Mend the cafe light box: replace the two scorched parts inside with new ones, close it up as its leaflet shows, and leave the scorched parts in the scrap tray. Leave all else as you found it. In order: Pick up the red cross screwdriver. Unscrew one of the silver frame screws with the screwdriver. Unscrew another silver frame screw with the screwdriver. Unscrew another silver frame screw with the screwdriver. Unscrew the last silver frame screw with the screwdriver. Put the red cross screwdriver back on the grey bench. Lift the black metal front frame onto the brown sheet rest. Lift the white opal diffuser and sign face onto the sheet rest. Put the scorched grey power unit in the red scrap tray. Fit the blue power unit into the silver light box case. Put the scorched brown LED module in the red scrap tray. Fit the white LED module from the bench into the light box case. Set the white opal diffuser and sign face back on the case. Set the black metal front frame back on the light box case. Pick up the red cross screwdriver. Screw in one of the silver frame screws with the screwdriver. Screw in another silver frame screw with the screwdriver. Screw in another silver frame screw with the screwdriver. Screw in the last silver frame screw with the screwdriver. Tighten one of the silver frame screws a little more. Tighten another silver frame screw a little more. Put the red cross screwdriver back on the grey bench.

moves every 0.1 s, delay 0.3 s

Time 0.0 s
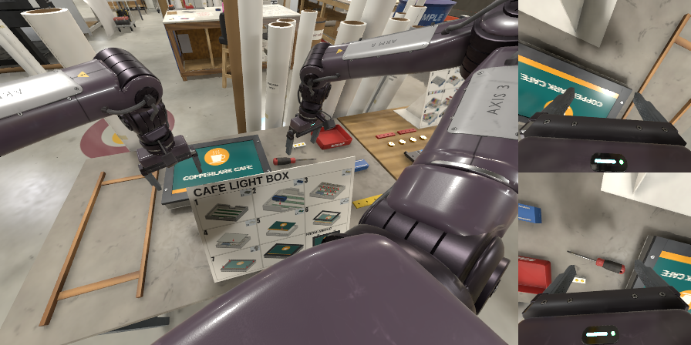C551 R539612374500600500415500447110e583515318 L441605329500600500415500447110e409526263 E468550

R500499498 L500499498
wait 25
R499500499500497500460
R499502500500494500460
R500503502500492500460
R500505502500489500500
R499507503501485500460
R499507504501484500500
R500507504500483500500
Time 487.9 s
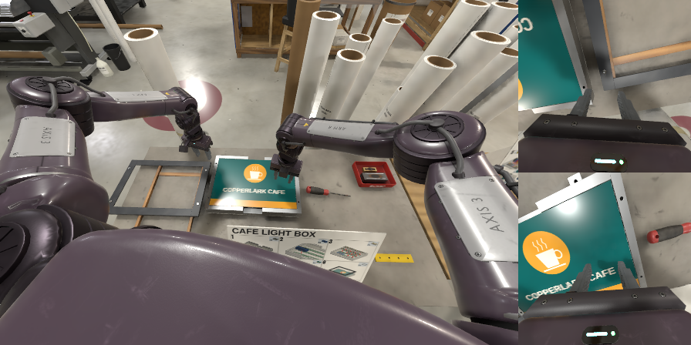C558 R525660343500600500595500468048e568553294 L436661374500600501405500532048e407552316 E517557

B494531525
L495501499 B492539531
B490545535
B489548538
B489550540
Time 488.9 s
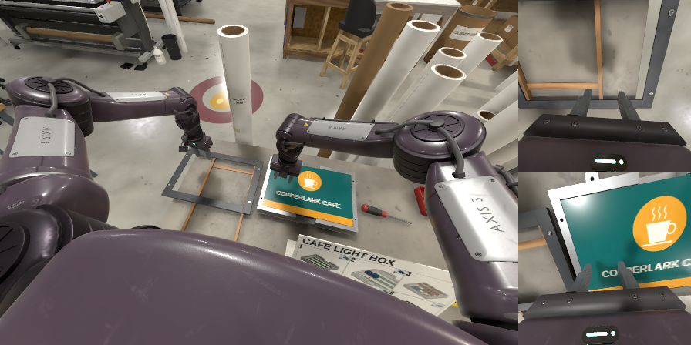C558 R525660343500600500595500468048e572553292 L436661374500600500405500532048e411552317 E517557

B496518515
B499508507
hold
hold
hold
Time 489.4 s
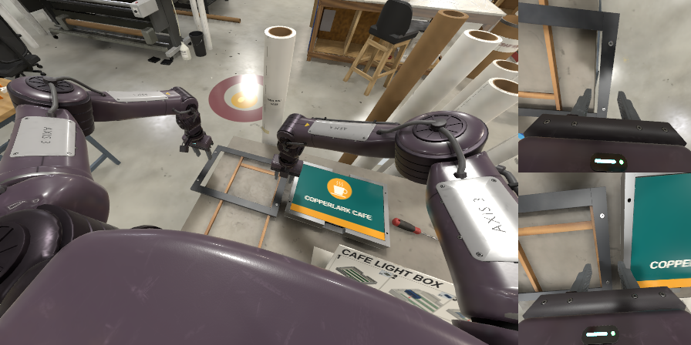C558 R526660343500600500595500468048e571553294 L438661374500600501405500532048e410552316 E517557

hold
hold
hold
hold
hold
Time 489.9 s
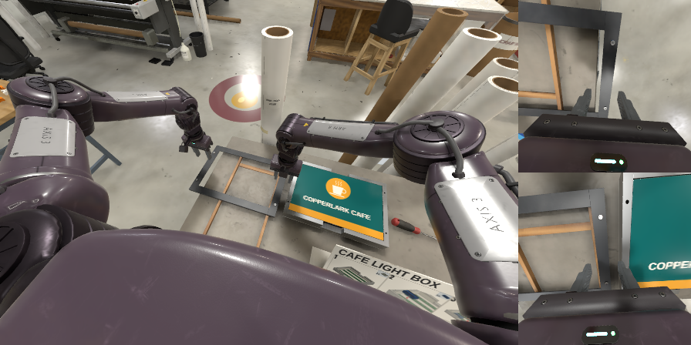C558 R524660343500600500595500469048e567553294 L436661374500600501405500532048e407552316 E517557

hold
R501499498
E510500
E527500
E538500
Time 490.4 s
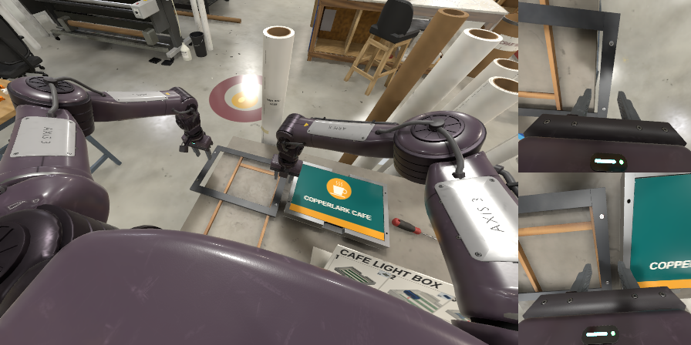C558 R525660343500600500595500468048e568553294 L436661374500600501405499532048e407552316 E517557

L500499498 E532500
hold
hold
hold
hold
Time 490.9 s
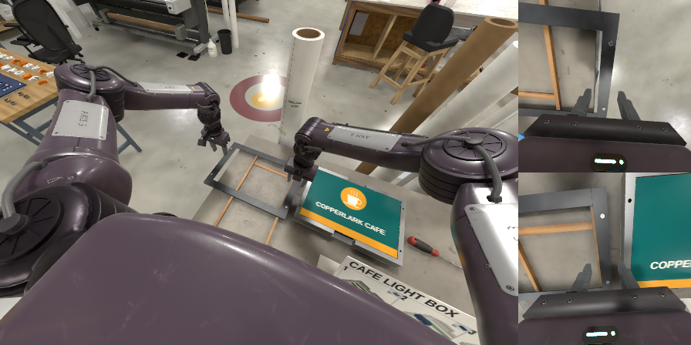C558 R540660338500600500589500455048e576553284 L457661382500600501411500545048e420552328 E525557

hold
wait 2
R501503498e496506501 L501502498e504505502
R501511498e496513501 L501510498e505512502
R500518498e495520501 L500518498e505519503
R500521499e495522501 L500521499e506521502
